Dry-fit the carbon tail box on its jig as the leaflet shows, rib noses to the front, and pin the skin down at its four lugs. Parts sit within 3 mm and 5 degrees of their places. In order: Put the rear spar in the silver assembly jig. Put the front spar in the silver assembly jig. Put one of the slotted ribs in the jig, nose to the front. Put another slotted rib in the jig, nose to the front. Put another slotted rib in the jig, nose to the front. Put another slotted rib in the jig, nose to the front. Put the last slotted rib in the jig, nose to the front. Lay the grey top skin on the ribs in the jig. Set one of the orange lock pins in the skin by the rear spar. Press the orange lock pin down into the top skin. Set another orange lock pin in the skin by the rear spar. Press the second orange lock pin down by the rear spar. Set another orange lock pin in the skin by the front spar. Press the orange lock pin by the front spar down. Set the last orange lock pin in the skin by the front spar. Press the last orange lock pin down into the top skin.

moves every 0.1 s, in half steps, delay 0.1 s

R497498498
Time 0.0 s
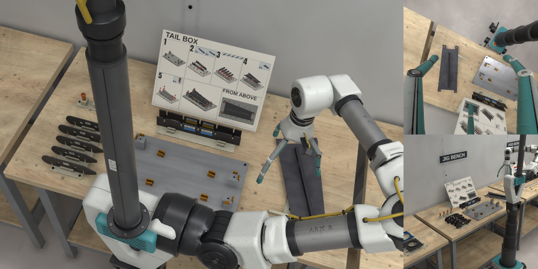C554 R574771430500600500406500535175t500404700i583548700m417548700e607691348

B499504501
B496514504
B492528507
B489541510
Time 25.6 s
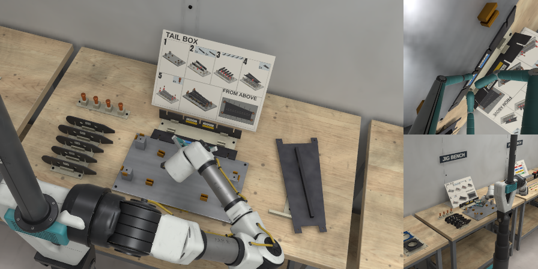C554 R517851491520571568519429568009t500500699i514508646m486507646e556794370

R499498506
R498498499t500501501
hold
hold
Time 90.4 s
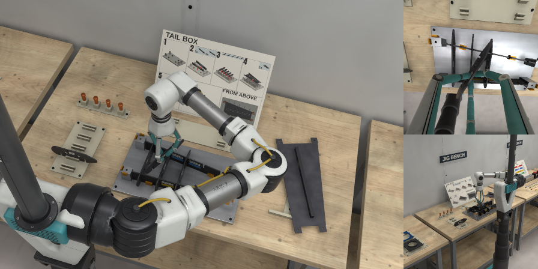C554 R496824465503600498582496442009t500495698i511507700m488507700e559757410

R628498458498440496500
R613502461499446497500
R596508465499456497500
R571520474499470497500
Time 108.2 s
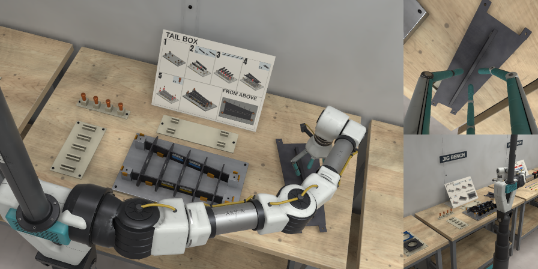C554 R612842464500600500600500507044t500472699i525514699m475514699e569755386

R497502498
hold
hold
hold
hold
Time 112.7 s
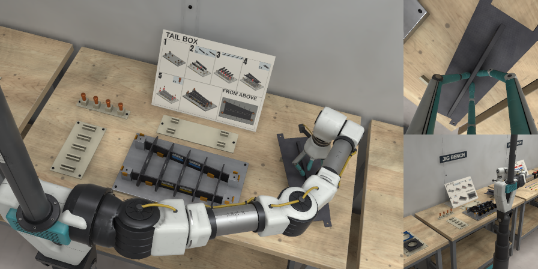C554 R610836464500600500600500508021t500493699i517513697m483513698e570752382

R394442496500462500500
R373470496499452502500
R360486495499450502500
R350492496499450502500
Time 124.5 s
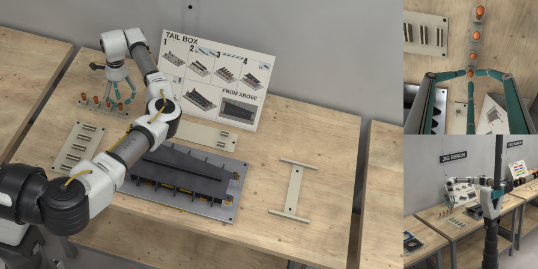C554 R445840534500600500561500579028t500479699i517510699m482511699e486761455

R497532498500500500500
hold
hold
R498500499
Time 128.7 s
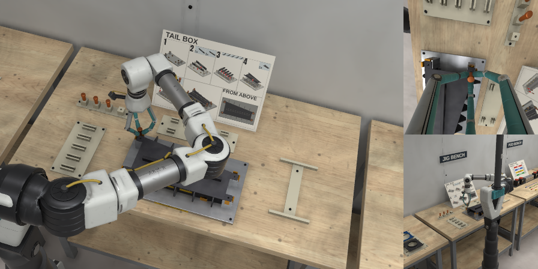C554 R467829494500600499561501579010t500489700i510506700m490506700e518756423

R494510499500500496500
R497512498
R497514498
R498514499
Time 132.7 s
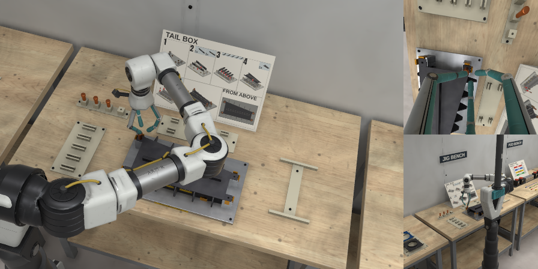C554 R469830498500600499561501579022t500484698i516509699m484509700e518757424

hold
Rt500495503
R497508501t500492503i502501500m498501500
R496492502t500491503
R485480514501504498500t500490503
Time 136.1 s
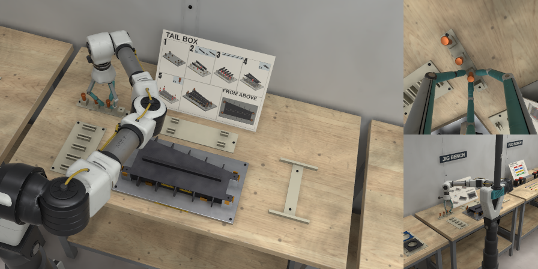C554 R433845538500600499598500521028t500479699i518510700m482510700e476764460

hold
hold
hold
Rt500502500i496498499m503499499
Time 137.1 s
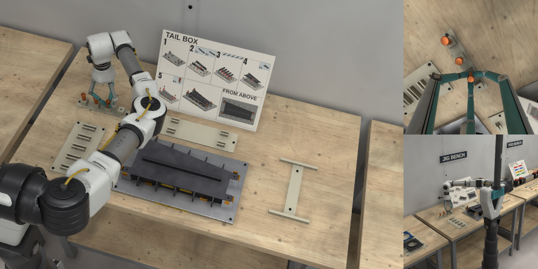C554 R433845538500600499598500521010t500489700i510506700m490506700e476764460

hold
R498484496
R498470496
R497450498
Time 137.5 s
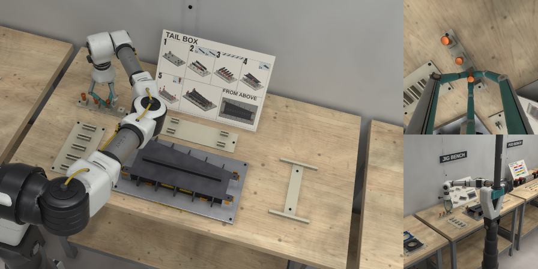C554 R433844538500600500598500522010t500489699i510506700m490506700e476763460

R497434498
R500408496
R510388490
R538390471
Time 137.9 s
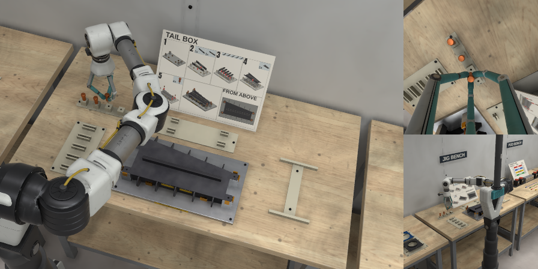C554 R433832537500600500598500522010t500489699i510506700m490506700e479758460

R568408449
R596440430500500500500
R613466420
R620484417
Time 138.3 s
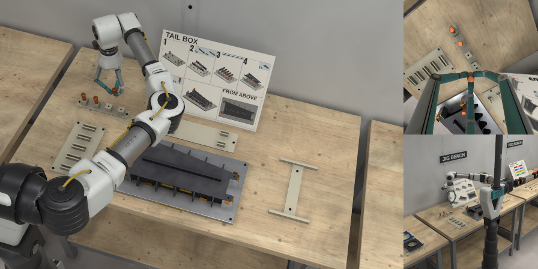C554 R446820528500600501598500521010t500489699i510505700m490506700e493753452

R622494413
R622498413
R622498413
R622496413
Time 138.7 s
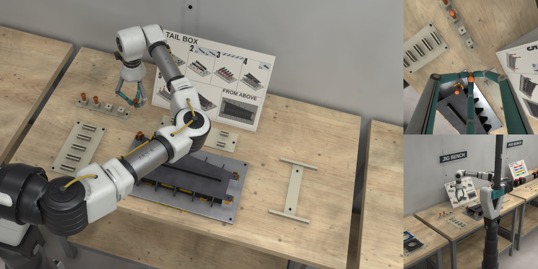C554 R466820515500600501598500522010t500489699i510506700m490506700e510753437

R622496413
R622496413
R621498415
R621498415
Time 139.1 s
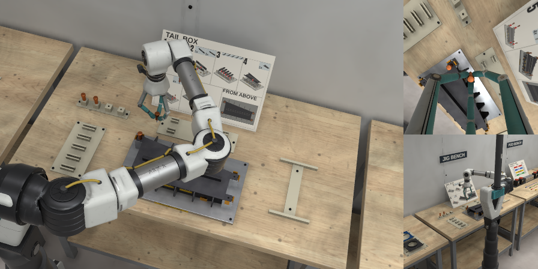C554 R486820501500600501598500522010t500489699i510506700m490506700e521752419

R621498415
R622496413
R622496413
R622498413
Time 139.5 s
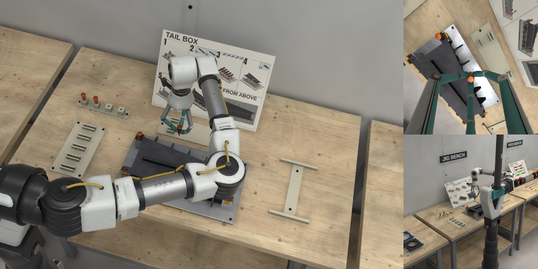C554 R508820486500600500598500522010t500489699i510506700m490506700e528751401

R622498413
R622496413
R622496413
R622496413
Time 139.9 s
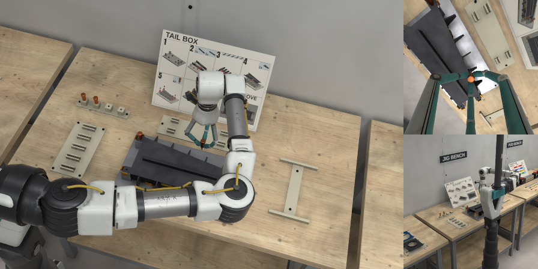C554 R525820474500600500598500522010t500489699i510506700m490506700e532748385

R621500415
R612514422
R597530431
R566544453
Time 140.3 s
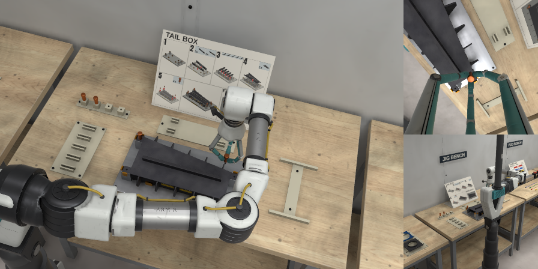C554 R544822462500600500598500522010t500489699i510506700m490506700e532746373

R535550472
R511538488
hold
R499506497501500498500
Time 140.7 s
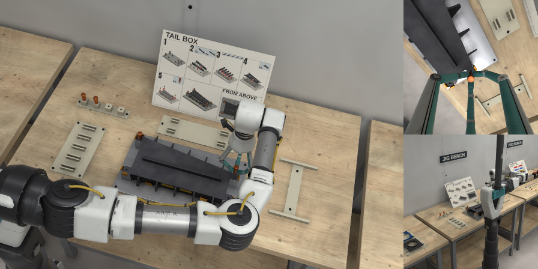C554 R549829458500600500598500522010t500489699i510506700m490506700e532747371

hold
R497498498
hold
hold
hold
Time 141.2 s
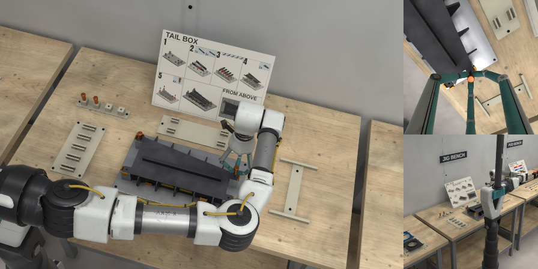C554 R549829458500600500598500522010t500489699i510506700m490506700e532747370

hold
R496496500
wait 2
R497500498503500502500
R498504496506500501500
R498508496
R498512496
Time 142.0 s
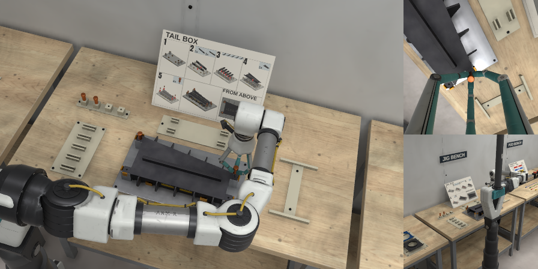C554 R549830458500600502598500522010t500489699i510506700m490506700e532747369

R497514498
R497514498
R497514498
R497512498
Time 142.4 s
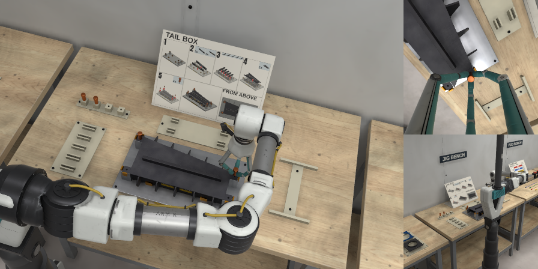C554 R549832458500600503598500522010t500489699i510505700m490506699e532747369

R497510498
hold
Rt500501500i499500499m500500501
hold
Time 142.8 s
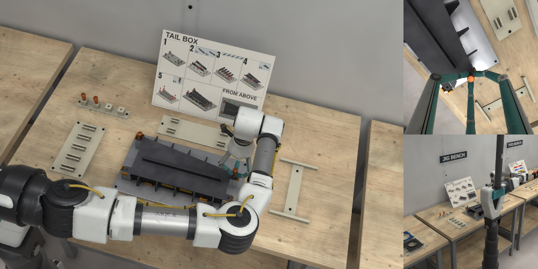C554 R549834458500600503598500522011t500488699i510506700m490506700e532747369

Rt500502500m501499500
Rt500503500i497499498m503498499
Rt500502500i497499499
Rt500501500i499500500m501499500
Rt500499499i501500500m499500500
Rt500498499i501500500m498501500
Rt500497500i502501500m498501500
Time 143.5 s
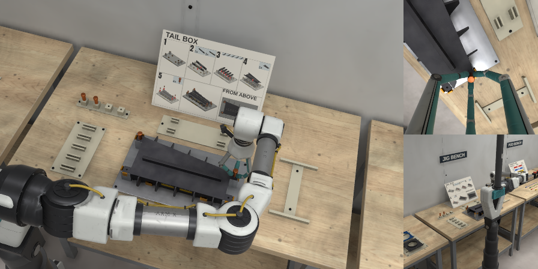C554 R549834458500600503598500522013t500488700i511507699m488507700e532747369

Rt500497500i503501500m497502500
Rt500495500i505503500m495503500
Ri503502500m497502499
hold
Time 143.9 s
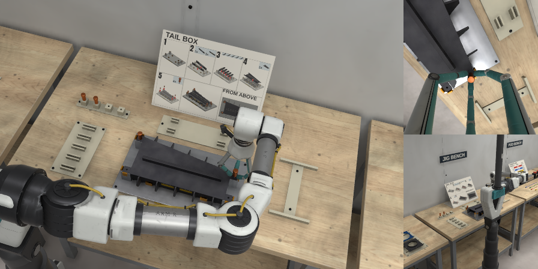C554 R549834458500600503598500522023t500483699i515509699m484509700e532747369

hold
hold
R497484498
R498470499
R500454500
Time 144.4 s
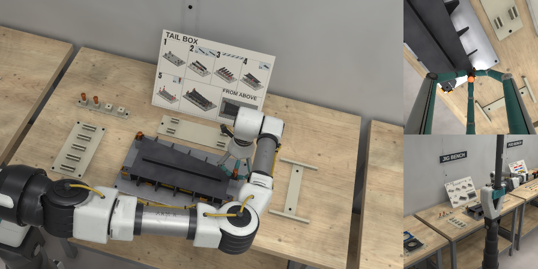C554 R549832458500600503598500522025t500482699i516509699m484509699e532747369

R504450500498500499500
R516460505496500500500
R525478505494500499500
R520490505
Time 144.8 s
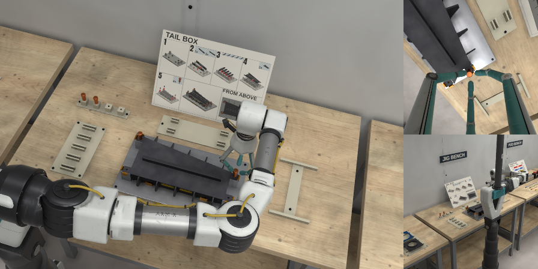C554 R552826459500600501598500522025t500482699i516509699m484510699e532747370

R512498503
R503504499
R498510499
R497516498
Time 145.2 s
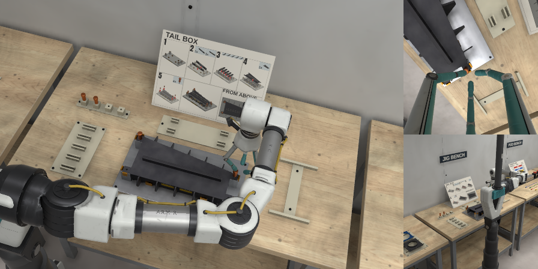C554 R553827459500600500598500522025t500482699i516509699m484509699e532747372

R498520499
R497522498
R499526497
R499524497
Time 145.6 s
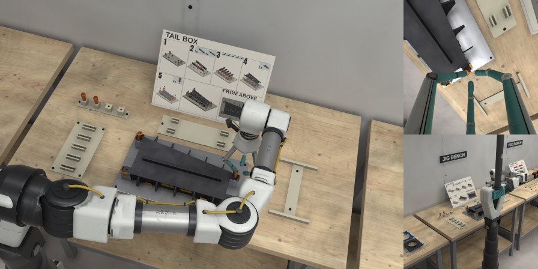C554 R552829459500600500598500522023t500484698i516509699m484509699e532748372

Rt500496502
hold
Rt500495503
hold
Rt500494503
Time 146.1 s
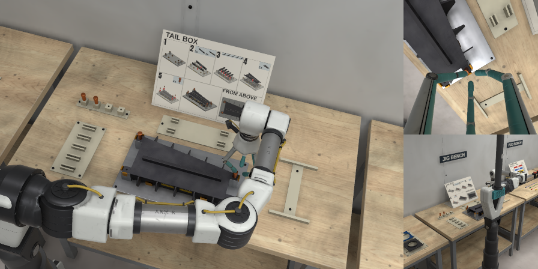C554 R552830459499600500598500522023t500484698i516509699m484510699e532748373

R498510499t500492503i502501500m499501500
R496498500t500491503
R487482506t500491503e501492503
R460470521t500491503e502490517
R429462540t500493502
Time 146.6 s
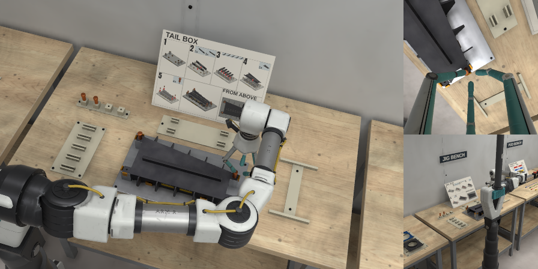C554 R550828461500600500598500522032t500474702i518510699m483510700e532747373

R401466556t500502499
R383478567t500505498
R376488571t500505498
R372494574
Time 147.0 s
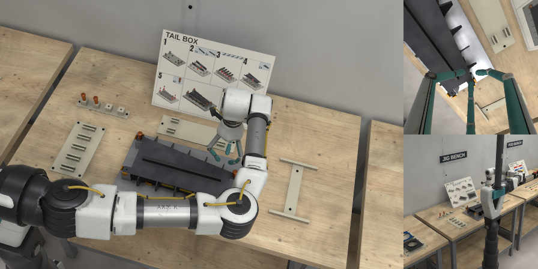C554 R535825470500600500598500522029t500479700i518510699m483510700e532748381

R372496574
R372498574
R372498574
R372498574e477516593
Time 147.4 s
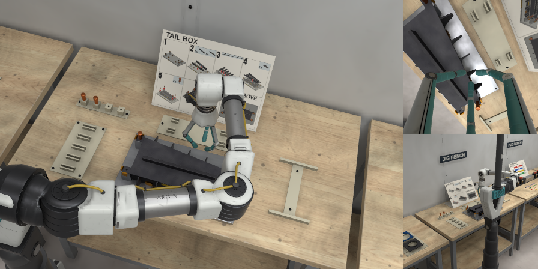C554 R515825482500600500598500522029t500479700i518510699m483510700e530751395

R371498576e471512599
R372498574
R372498574
R372498574
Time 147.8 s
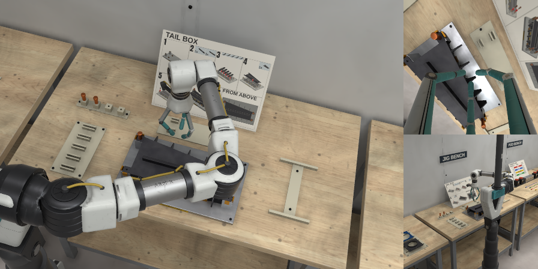C554 R496825495500600500598500521028t500479700i518510699m483510700e525753411

R372496574
R372498574
R372498574
R372498574
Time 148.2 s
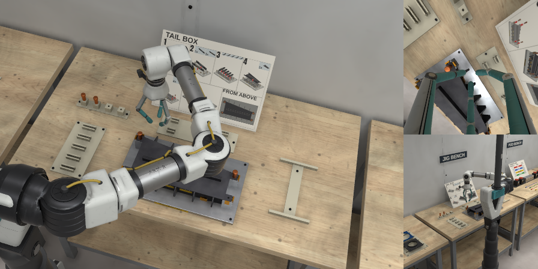C554 R473825509500600500598500522028t500479700i518510699m483510700e516755428

R372498574
R372498574
R372498574
R372498574
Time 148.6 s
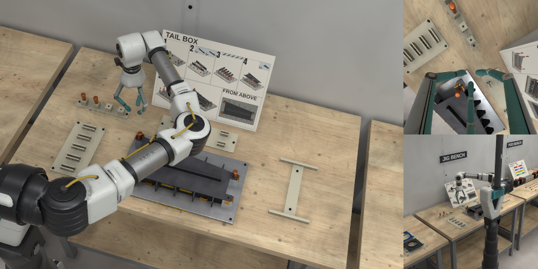C554 R456825520500600499598500522029t500479700i518510699m483510700e502756444

R372498574
R372498574
R372502574
R376508571
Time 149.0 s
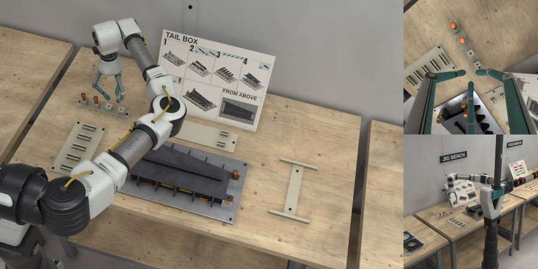C554 R434826533500600499598500522029t500479700i518510699m483510700e485755458

R392530560
R415552548
R446564529
R471560514
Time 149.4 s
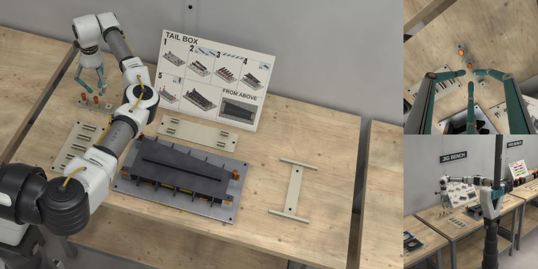C554 R422832541500600499598500522029t500479700i518510699m483510700e468757465

R489542503
hold
hold
hold
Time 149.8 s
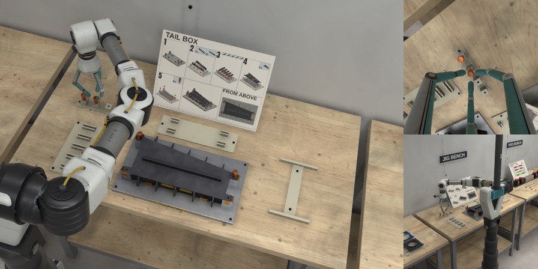C554 R421838542500600500598500522029t500479700i518510699m483510700e467760465

hold
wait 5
R499514497
R499528497
R499540495
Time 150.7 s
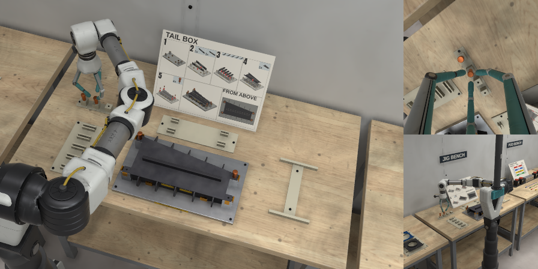C554 R421839542500600500598500522029t500479700i518510699m483510700e467761465

R498542496
R498532496
hold
hold
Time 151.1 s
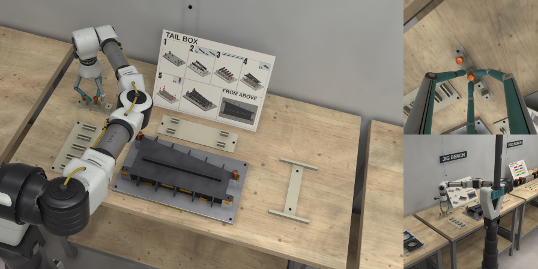C554 R421845541500600500598500522029t500479700i518510699m483510700e466763464

hold
hold
hold
Rt500510500i492495500m508495500
hold
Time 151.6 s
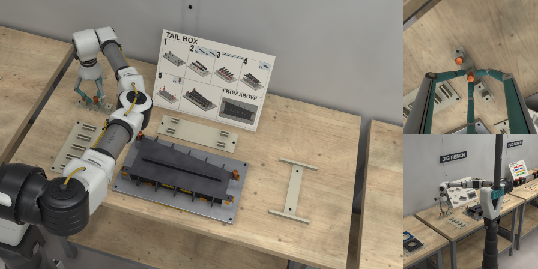C554 R421845541500600500598500522028t500480700i518510699m483510700e466764464

hold
hold
Rt500502499i496498499m502498499
Rt500503499i495497499m503498499
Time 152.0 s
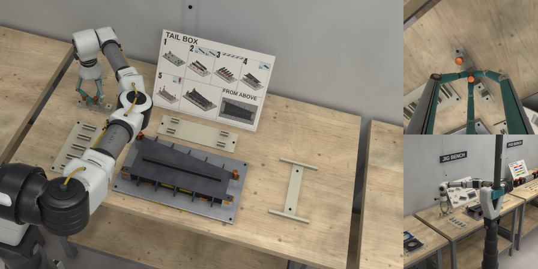C554 R421845541500600500598500522012t500488700i511506700m489506700e466764464

Rt500504499i493496499m504497499
Rt500505499i493496499m505497499
Rt500505498i492495498m506497498
Rt500506498i492495497m507497498
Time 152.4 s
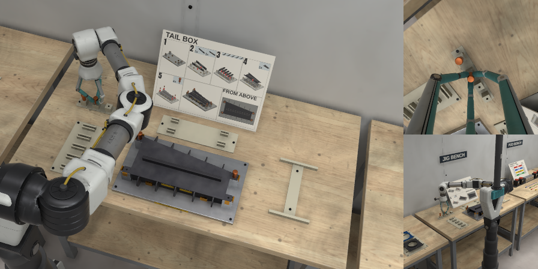C554 R421845541500600500598500522010t500489700i510506701m490506700e466764464

hold
hold
R498486499
R498472499
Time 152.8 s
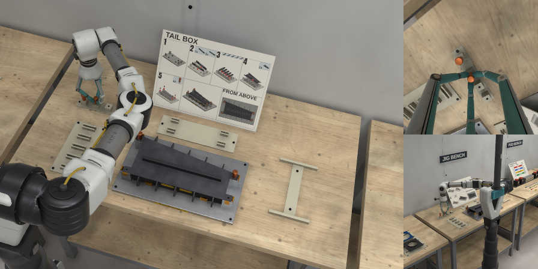C554 R421845541500600500598500522010t500489700i510506700m490506700e466764464

R498454499
R498438496
R499414495
R503396488
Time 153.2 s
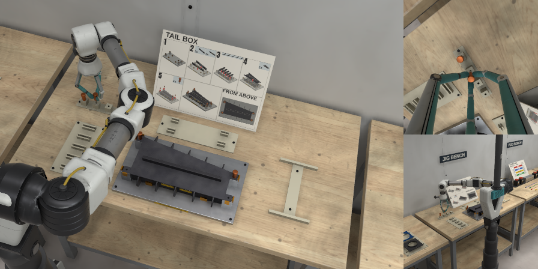C554 R421837541500600500598500522010t500489700i510506701m490506700e468759465

R515392462
R527404433
R543432402
R552460382
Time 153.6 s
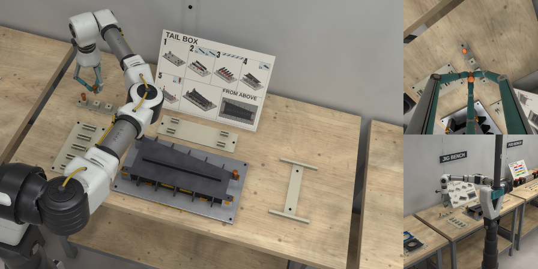C554 R425822533500600501598500522010t500489700i510506701m490506700e479753461

R558480372
R558492367497500501500
R559496366
R560500364
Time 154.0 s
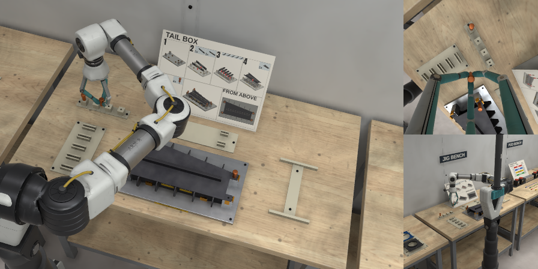C554 R434819513500600501598500522010t500489700i510506701m490506700e497754449

R559500366
R557498365
R557498365
R557498365
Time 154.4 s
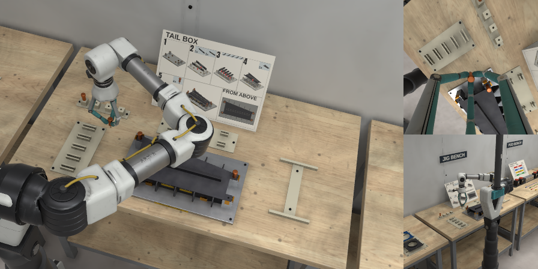C554 R444820492500600501598500522010t500489700i510506701m490506700e511755434

R558498367
R557502369
R551518379
R544534396
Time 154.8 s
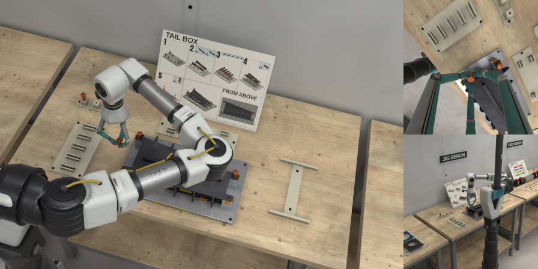C554 R453820471500600501598500522010t500489700i510506701m490506700e522755416

R529546429
R514550460
R503536483
R499520495
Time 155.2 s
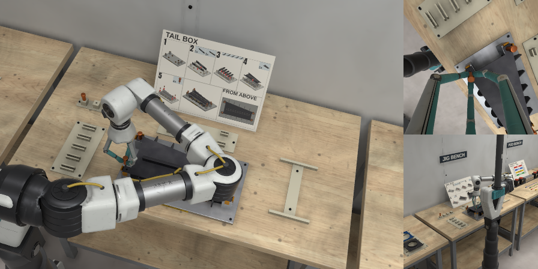C554 R457828462500600500598500522010t500489700i510506701m490506700e526757407

hold
hold
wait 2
R497500498502500497500
R497502498503500495500
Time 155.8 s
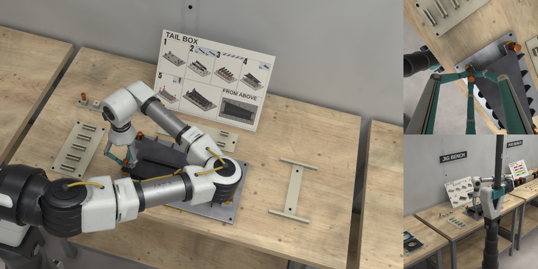C554 R457829462500600500598500522010t500489700i510506701m490506700e526757407

R494504499504500493500
R494504499504500493500
R494508499
R497510498502500497500
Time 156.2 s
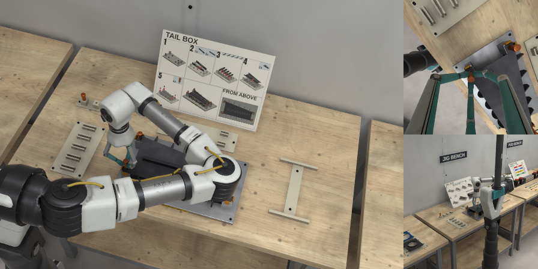C554 R457830462503600502598496521010t500489700i510506701m490506700e525758408

R497514498
R497516498
R497516498
R497514498
